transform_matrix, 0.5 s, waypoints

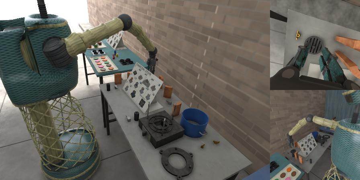R 911 43 120, -1 0 -100, -8 -100 0, 40. Base. Camera 14 -1231 892, 41 73 -54, 88 -47 3
matrix: 0.997 -0.081 -0.012 0.911 -0.081 -0.997 -0.001 0.043 -0.012 0.002 -1.000 0.120; gripper: 0.040
base: 0.000 0.000 0.000

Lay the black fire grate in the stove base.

matrix: 0.997 -0.082 -0.003 0.916 -0.082 -0.997 0.000 0.047 -0.003 0.000 -1.000 0.109
